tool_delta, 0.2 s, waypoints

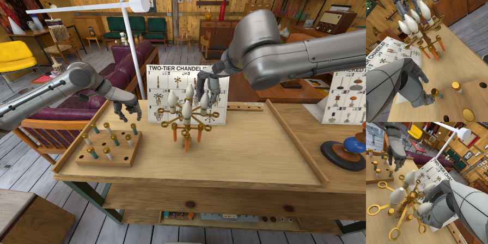R 81 272 408, 0 100 -1, -50 1 86, 26, tips 15 31 134, 25 74 135, 6 71 135, -11 46 60. L -222 396 454, 0 100 0, -98 0 -22, 21, tips 14 -25 135, 16 -78 136, 7 -47 80, -11 -44 71. Base. Camera 1334, 0 67 74, 100 0 0

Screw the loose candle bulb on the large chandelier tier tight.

R501500501499500550485t501519495i499491498m500491497r500499501 L500500500t500500500i500500500m500500499r500500500 B500500500
